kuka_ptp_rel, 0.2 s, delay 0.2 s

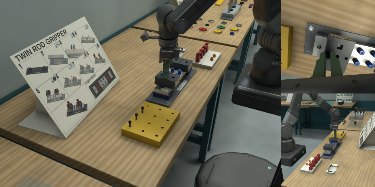R joints -46 35 97 0 47 28, 410 273 97, 0 0 -100, 31 -95 0, 9. Torso joints 501. Base. Camera 53 1173 616, 39 -75 -53, -88 -47 1

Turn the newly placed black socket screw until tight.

PTP_REL {A1 -0.08, A2 -0.01, A3 0.01, A4 0.13, A5 -0.03, A6 25.58}
GRIP(0.4)
